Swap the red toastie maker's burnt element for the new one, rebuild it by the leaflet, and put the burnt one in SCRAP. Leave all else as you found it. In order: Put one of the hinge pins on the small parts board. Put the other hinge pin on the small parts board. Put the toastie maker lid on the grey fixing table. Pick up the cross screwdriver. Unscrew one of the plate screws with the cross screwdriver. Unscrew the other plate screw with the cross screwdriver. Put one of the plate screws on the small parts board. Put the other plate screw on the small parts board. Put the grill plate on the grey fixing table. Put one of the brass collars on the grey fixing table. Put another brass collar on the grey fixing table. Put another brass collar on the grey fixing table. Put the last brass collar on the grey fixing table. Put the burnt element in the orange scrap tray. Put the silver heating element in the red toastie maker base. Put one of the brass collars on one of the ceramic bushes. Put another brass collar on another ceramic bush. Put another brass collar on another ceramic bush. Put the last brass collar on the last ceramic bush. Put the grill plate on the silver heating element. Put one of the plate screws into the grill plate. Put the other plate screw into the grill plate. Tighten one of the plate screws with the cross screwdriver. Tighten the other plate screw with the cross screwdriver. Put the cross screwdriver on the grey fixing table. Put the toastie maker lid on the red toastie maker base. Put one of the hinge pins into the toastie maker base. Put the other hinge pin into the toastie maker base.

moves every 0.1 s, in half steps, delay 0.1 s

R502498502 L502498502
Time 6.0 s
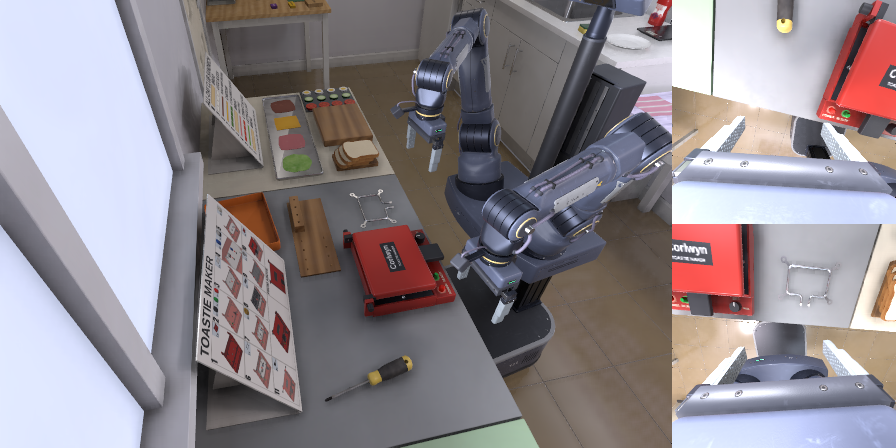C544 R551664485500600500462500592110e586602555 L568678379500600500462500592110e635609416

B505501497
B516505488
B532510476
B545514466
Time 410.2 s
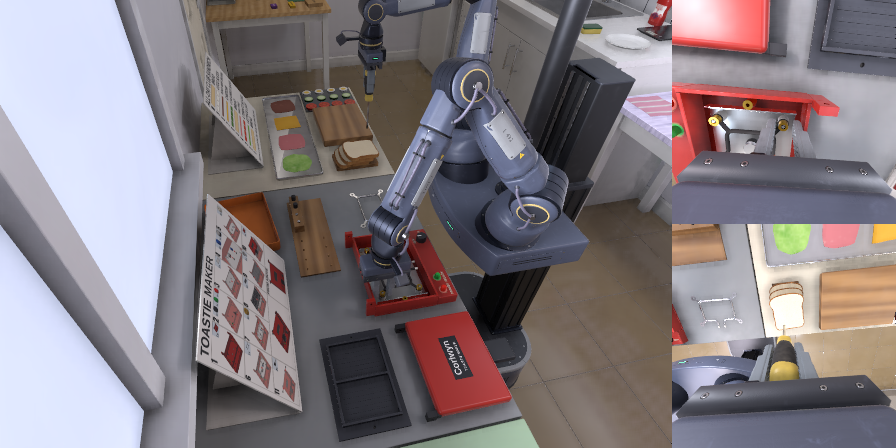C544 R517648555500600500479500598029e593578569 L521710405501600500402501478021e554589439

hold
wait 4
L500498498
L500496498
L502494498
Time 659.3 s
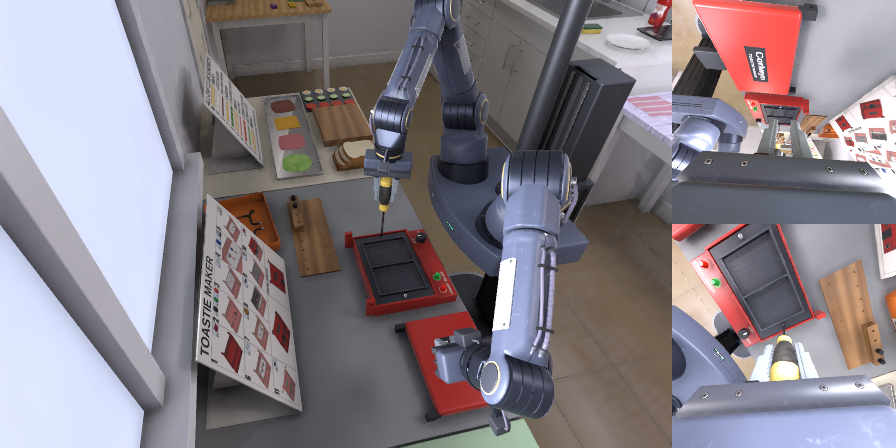C544 R524672451500600499403500524029e554578515 L544673349485571569402500479018e573601378

R501506506498564500500
R502506502500562500500
R502506500502562500500
R504506503500562500500
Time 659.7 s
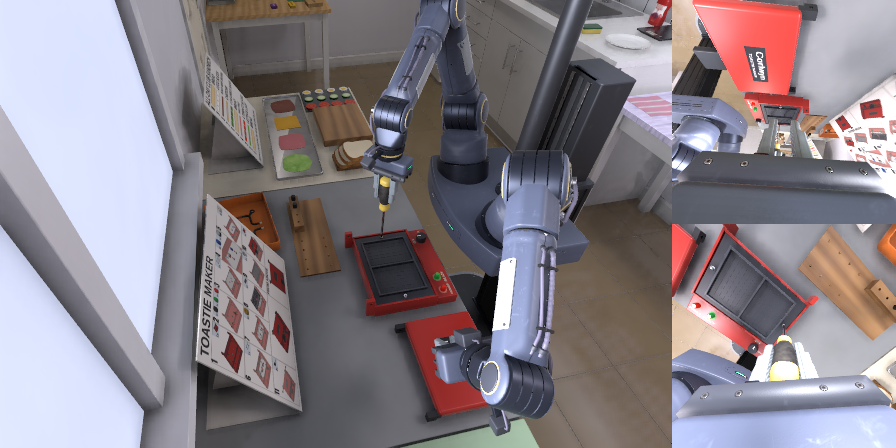C544 R524672451499600499422500563029e557577513 L544673349485571569402500479018e573601378

R501506506498562500500
R502506502500562500500
R504506503500562500500
R504506503500564500500
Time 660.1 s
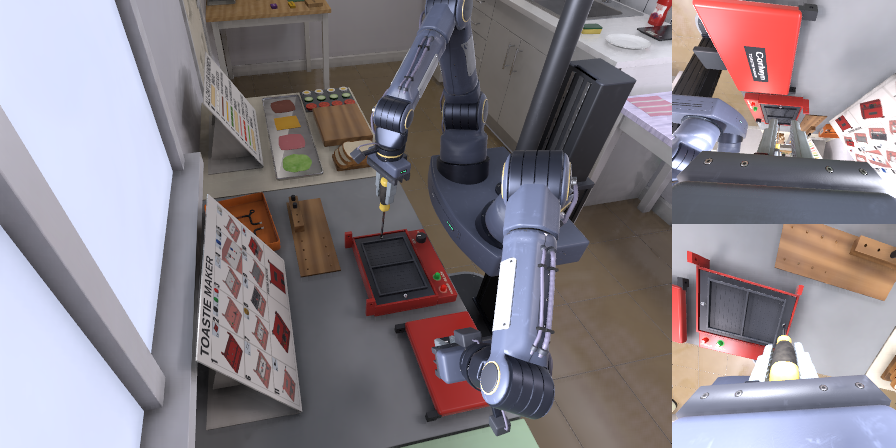C544 R524672451499600499456500590029e560577511 L544673349485571569402500479018e573601378

R503508506498562500500
R504506503500564500500
R504506503500564500500
R499506504500562498500
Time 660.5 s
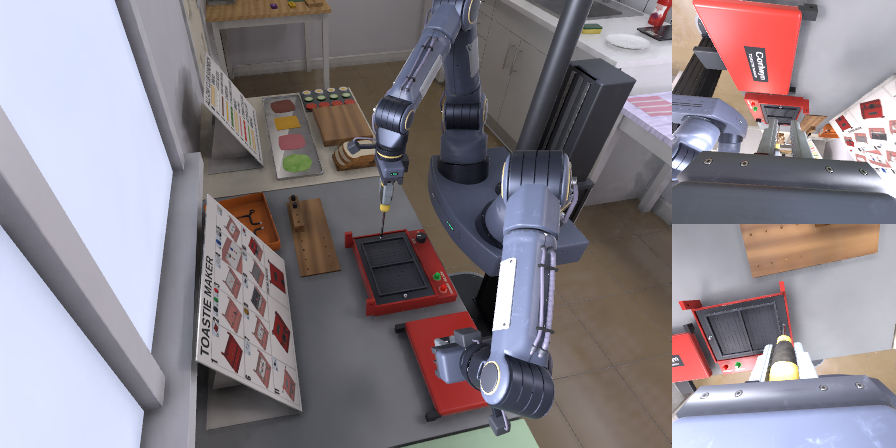C544 R524672451498600500498500600029e564576508 L544673349485571569402500479018e573601378

R500506502500562498500
R504506503500562500500
R505506505500562502500
R502506502500562500500
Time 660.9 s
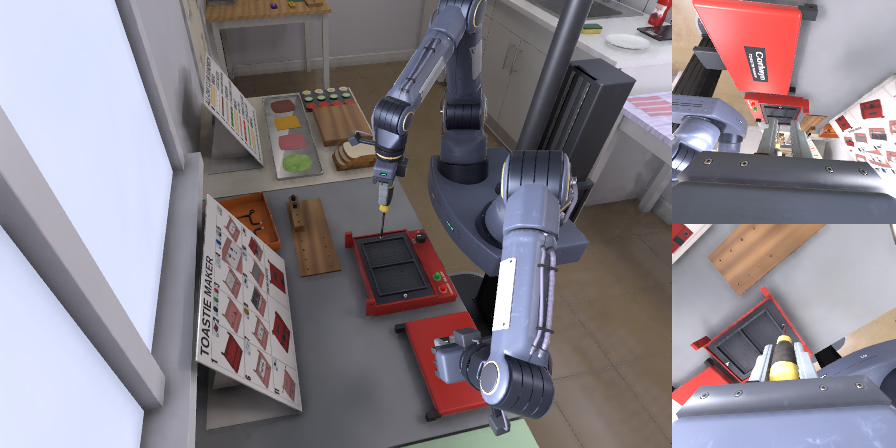C544 R524672451498600501540500592029e567576506 L544673349485571569402500479018e573601378

R500506502500562498500
R504506503500562500500
R506506503500562502500
R502506502500562500500
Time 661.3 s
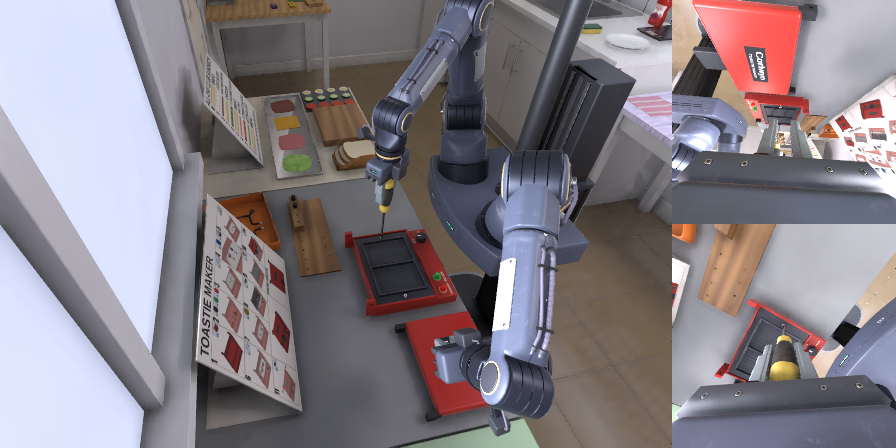C544 R524672451499600501575500567029e570576503 L544673349485571569402500479018e573601378

R500506502500564498500
R504506503500564500500
R506506503500562502500
R506506503500562502500
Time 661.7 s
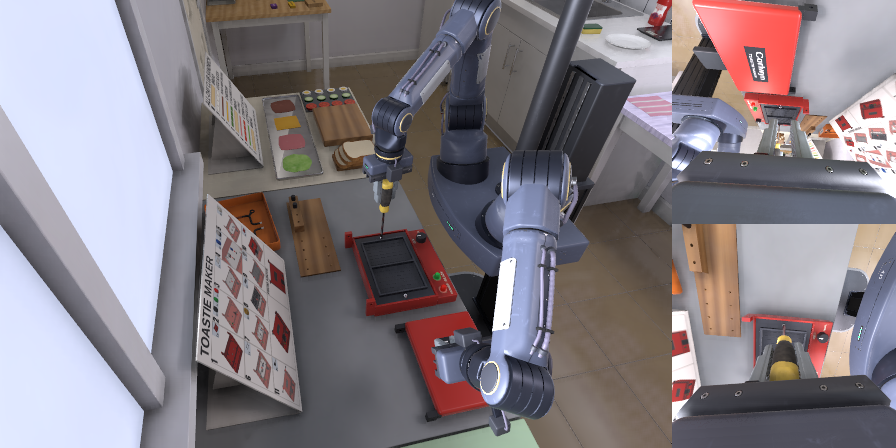C544 R523672451499600502596500529029e573577500 L544673349485571569402500479018e573601378

R503506506498562500500
R504506503500564500500
R500506502500562498500
R500506502500562498500
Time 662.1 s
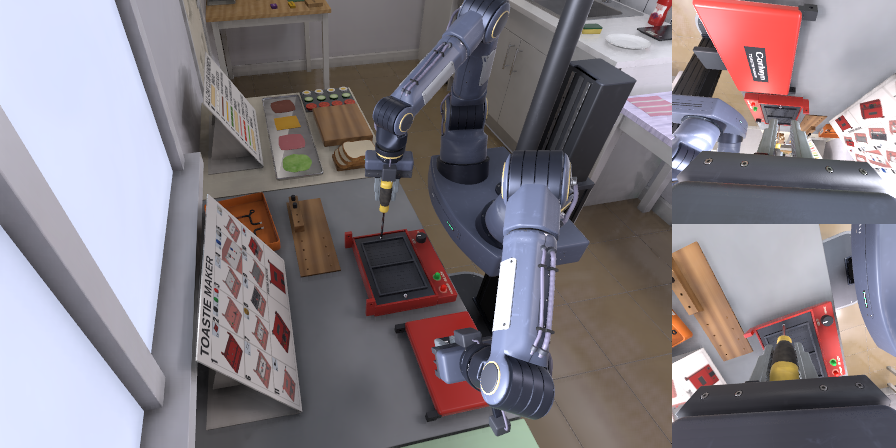C544 R524672451500600502599501485029e577578496 L544673349485571569402500479018e573601378

R504506503500562500500
R505500505500548502500
R505496505500522502500
R503496505500500500500
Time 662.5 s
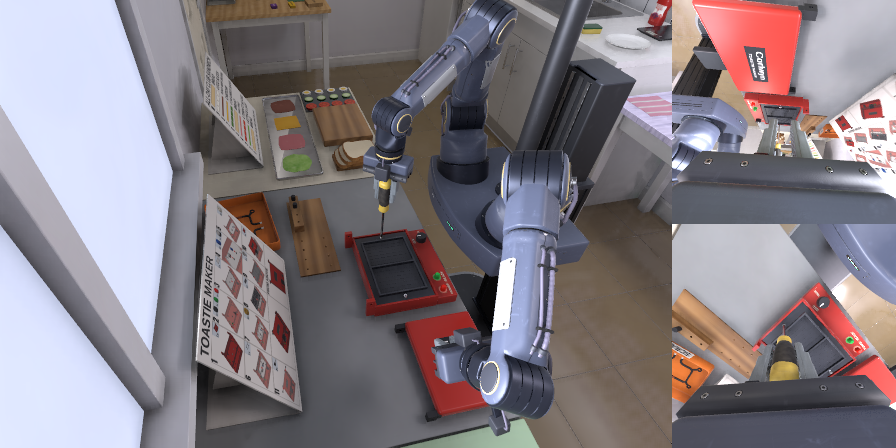C544 R524672451500600501587500451029e579578494 L544673349485571569402500479018e573601378

R500496500502492498500
R499496504500492498500
R502496502500496500500
R504494503
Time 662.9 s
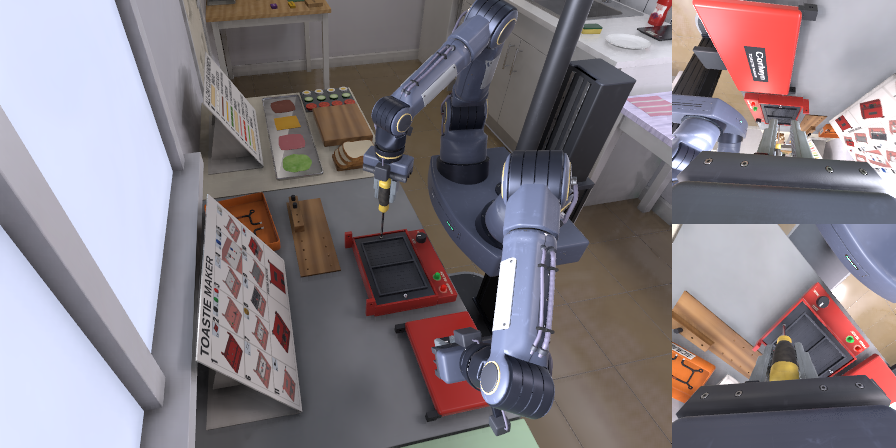C544 R523671451501600501589500455029e579578495 L544673349485571569402500479018e573601378

R504492501
hold
hold
hold
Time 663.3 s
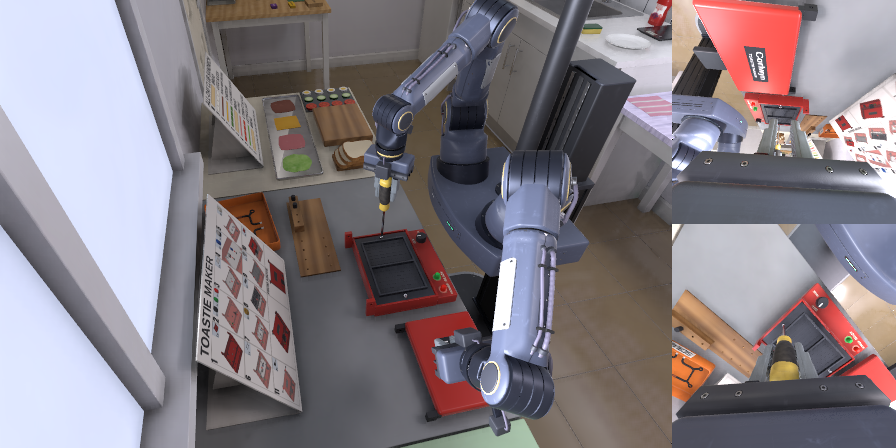C544 R524670451500600502589500455029e579578495 L544673349485571569402500479018e573601378

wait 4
R502498502500480500500
R502498502500444500500
R502498502500416500500
R502498502500406500500
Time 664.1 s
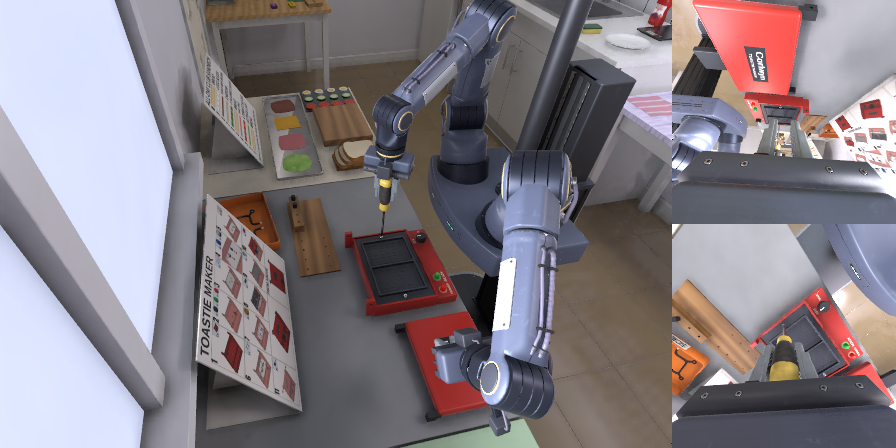C544 R524670451500600502598500479029e577577498 L544673349485571569402500479018e573601378

R502498502500404500500
R502498500500404500500
R502498500500402500500
R501498504498402500500
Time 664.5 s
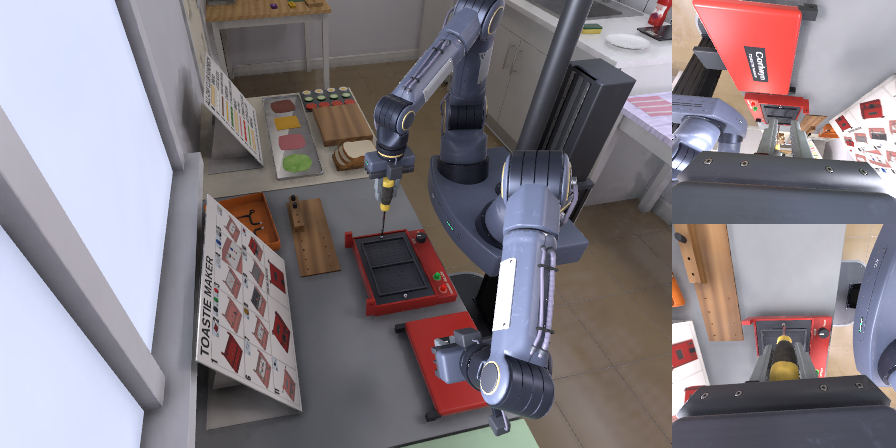C544 R524670450499600502589500546029e571576503 L544673349485571569402500479018e573601378

R499498504498406498500
R502498502500406500500
R500498500500404500500
R502500502500404500500
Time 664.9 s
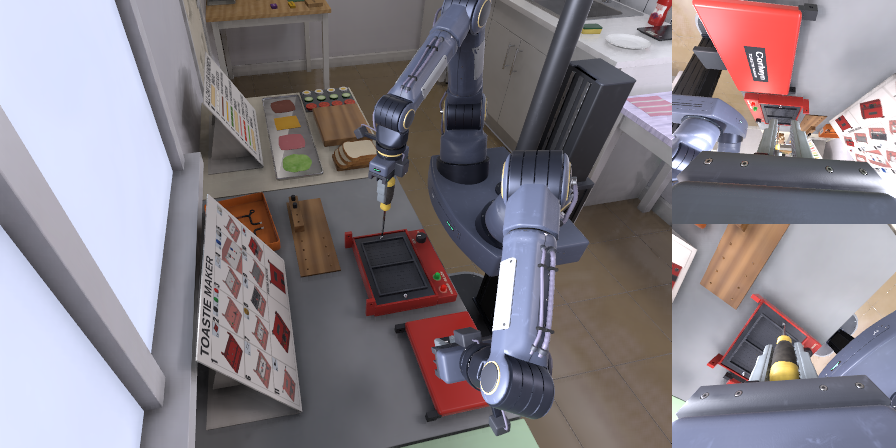C544 R524670451498600500540500592029e566576508 L544673349485571569402500479018e573601378

R502498502500406500500
R502498502500404500500
R502498502500402500500
R500498502500404500500
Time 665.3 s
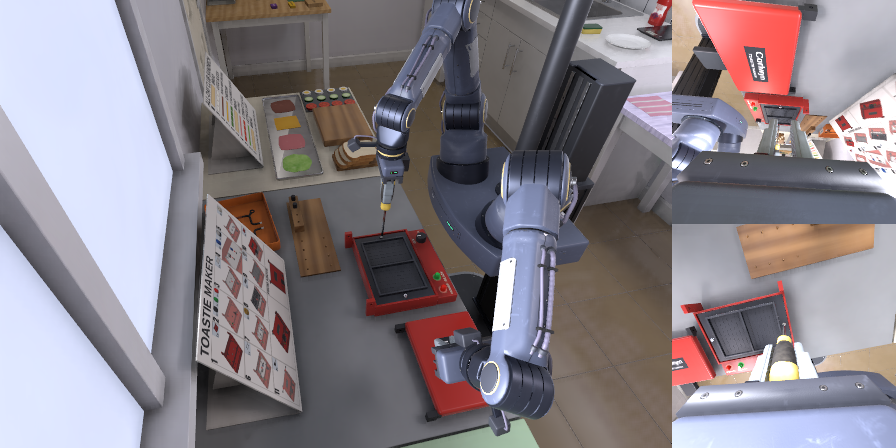C544 R524670451499600500474500596029e560576512 L544673349485571569402500479018e573601378

R502498500500404500500
R502498500500404500500
R502498502500404500500
R501498504498404500500
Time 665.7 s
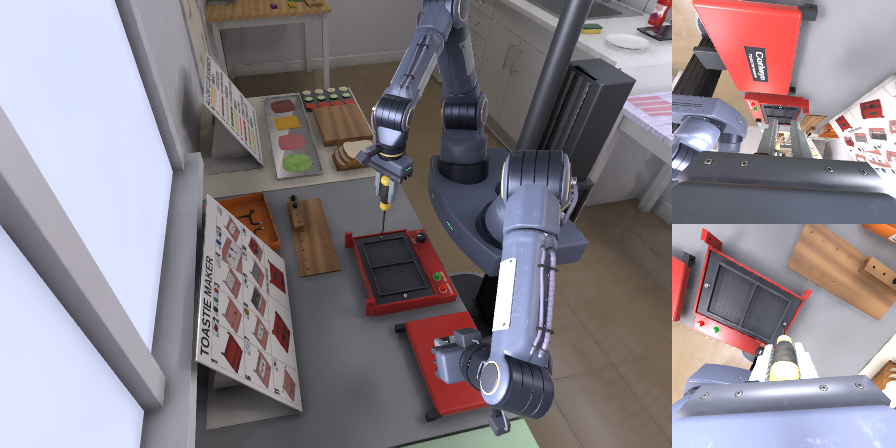C544 R524670451499600499419500559029e555577515 L544673349485571569402500479018e573601378

R501498504498402500500
R502500502500404500500
R502500502500406500500
R502500502500402500500
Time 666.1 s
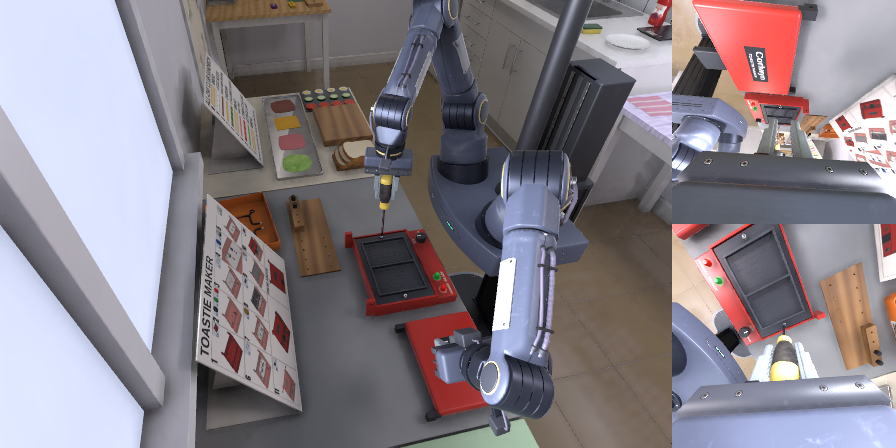C544 R524670451501600498400500494029e550579518 L544673349485571569402500479018e573601378

R502498502500404500500
R504498503500402502500
R501498504498406500500
R503498505500402500500e481510507
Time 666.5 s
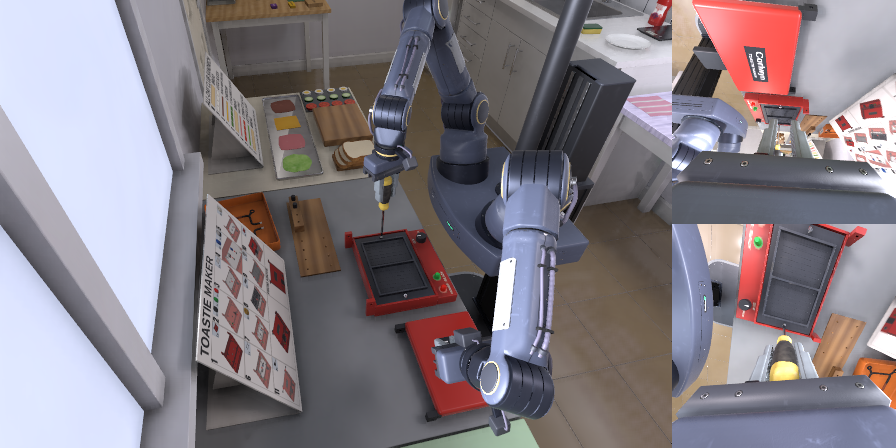C544 R524670451501600499427500432029e545581521 L544673349485571569402500479018e573601378

R502498502500424500500e488508502
R502498500500460500500
hold
hold
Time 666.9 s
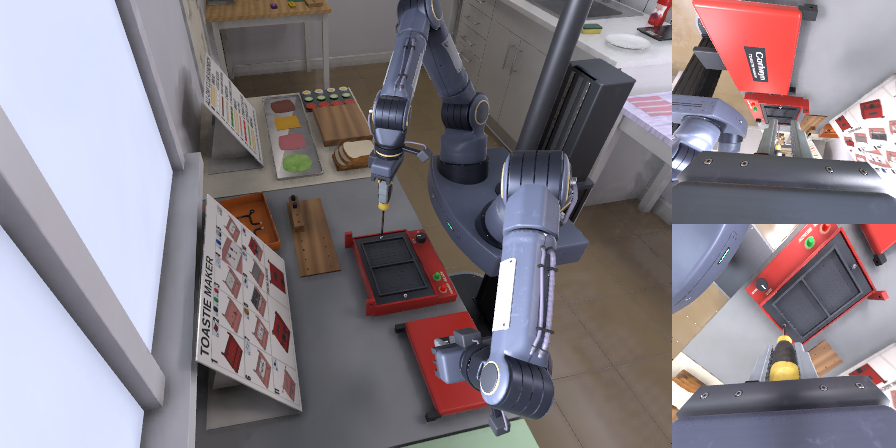C544 R524670451502600500462501408029e544583521 L544673349485571569402500479018e573601378

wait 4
R500498502
hold
hold
hold
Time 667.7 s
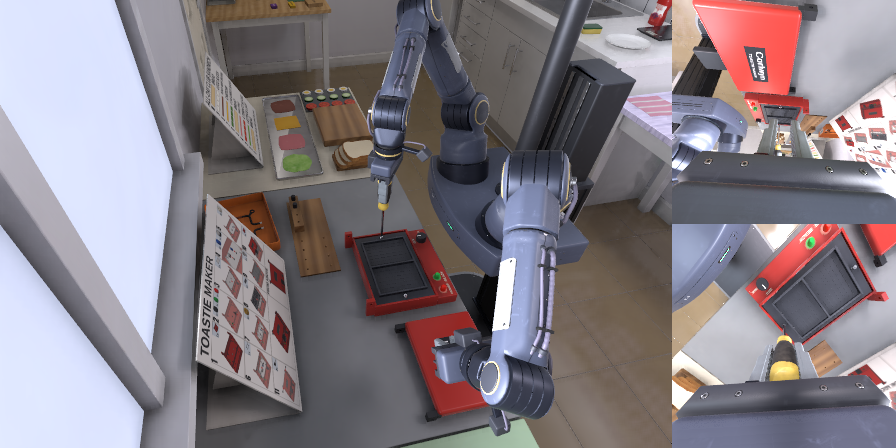C544 R524670451502600500461501408029e544583521 L544673349485571569402500479018e573601378

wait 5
R502502502
R502504502
R499504504
R499504504
R502504502
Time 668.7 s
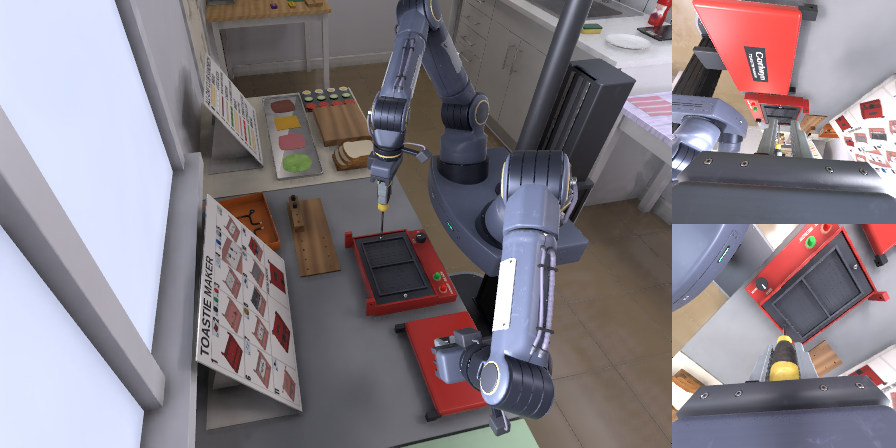C544 R523671451502600500461501408029e543583521 L544673349485571569402500479018e573601378

R502504500
R502504502
R502504502
hold
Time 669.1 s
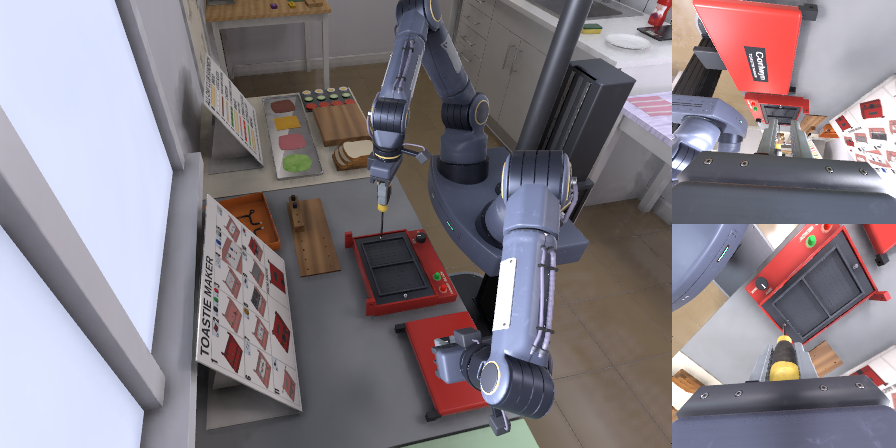C544 R523672451502600500461501408029e543583520 L544673349485571569402500479018e573601378

hold
R502502502
R502504502
hold
R502506502
hold
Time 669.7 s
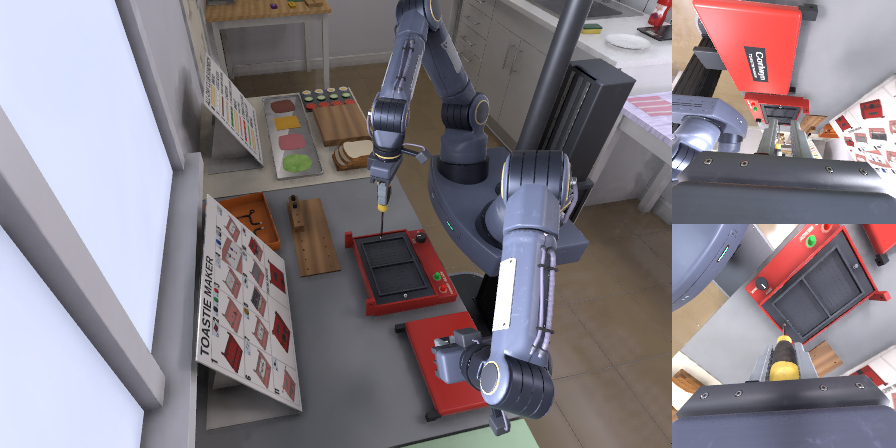C544 R523672451502600500461501408029e543583520 L544673349485571569402500479018e573601378

R503504505498512502500
R503506505498536502500
R502506502500554500500
R502506502500560500500
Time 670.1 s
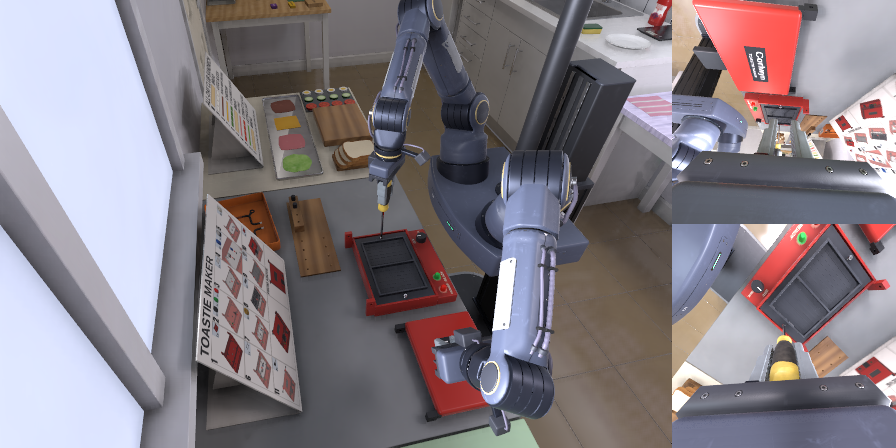C544 R524672451501600499443500418029e545582520 L544673349485571569402500479018e573601378

R502506502500562500500
R502506502500562500500
R502506502500562500500
R502506502500562500500
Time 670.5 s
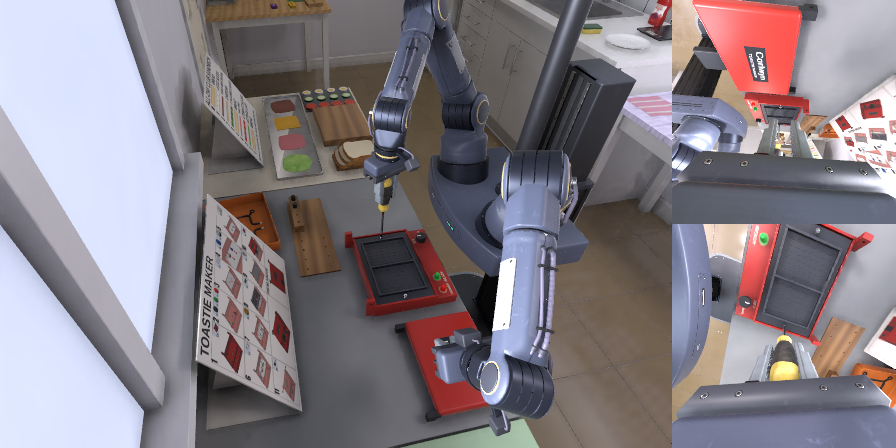C544 R524672451501600499414500449029e548581519 L544673349485571569402500479018e573601378

R502506502500562500500
R502506502500562500500
R502506502500562500500
R502506502500562500500
